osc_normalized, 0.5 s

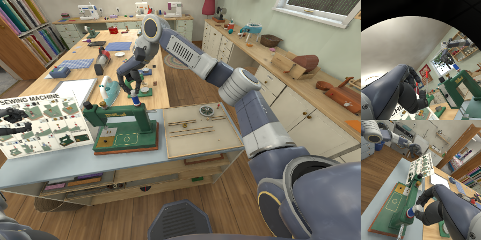R 551 97 323, -7 7 -100, 26 96 5, 13, tips 15 32 124, 23 60 125, 7 61 125, -10 43 56, -22 42 51. L 516 485 272, 46 -79 -41, -23 34 -91, 12, tips 17 -28 106, 17 -66 108, 6 -43 74, -10 -40 66, -21 -39 59. Base. Head -11 50. Camera 110 -13 624, 63 -13 -77, -20 -98 0

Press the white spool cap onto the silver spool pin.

[0.001, 0.007, -0.050, 0.000, 0.000, 0.000, 0.99, 0.000, 0.000, 0.000, 0.000, 0.000, 0.000, 0.000, 0.000, 0.000, 0.000, 0.000, 0.000, 0.000, 0.000, 0.000, -0.002, -0.001, 0.001, 0.000, 0.000, 0.000, 0.75, 0.000, 0.000, 0.000, 0.000, 0.000, 0.000, 0.000, 0.000, 0.000, 0.000, 0.000, 0.000, 0.000, 0.000, 0.000, 0.000, 0.000, 0.000, 0.000, 0.000]
